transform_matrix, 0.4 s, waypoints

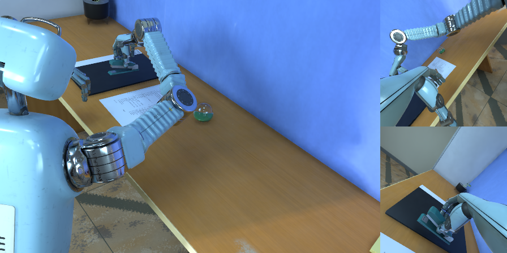R 779 -57 107, -1 0 -100, 77 64 -1, 20, tips 16 70 127, 25 106 128, 7 107 128, -11 107 122, -28 102 106. L 501 60 105, -8 16 -98, -45 87 18, 108, tips 16 -23 126, 25 -155 127, 6 -155 127, -11 -156 122, -28 -156 103. Camera -467 -413 750, 81 5 -58, 13 -99 9
right matrix: -0.638 0.770 -0.012 0.779 0.770 0.638 -0.001 -0.057 0.007 -0.010 -1.000 0.107; gripper: 0.020; thumb: 0.016 0.070 0.127; index: 0.025 0.106 0.128; middle: 0.007 0.107 0.128; ring: -0.011 0.107 0.122; little: -0.028 0.102 0.106
left matrix: -0.888 -0.454 -0.079 0.501 -0.461 0.873 0.160 0.060 -0.004 0.178 -0.984 0.105; gripper: 0.108; thumb: 0.016 -0.023 0.126; index: 0.025 -0.155 0.127; middle: 0.006 -0.155 0.127; ring: -0.011 -0.156 0.122; little: -0.028 -0.156 0.103

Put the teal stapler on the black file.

right matrix: -0.508 0.861 -0.004 0.847 0.861 0.508 0.000 -0.011 0.002 -0.003 -1.000 0.096; gripper: 0.005; thumb: 0.017 0.087 0.122; index: 0.024 0.095 0.125; middle: 0.007 0.099 0.126; ring: -0.011 0.105 0.122
left matrix: -0.888 -0.453 -0.080 0.501 -0.460 0.874 0.158 0.060 -0.002 0.176 -0.984 0.105
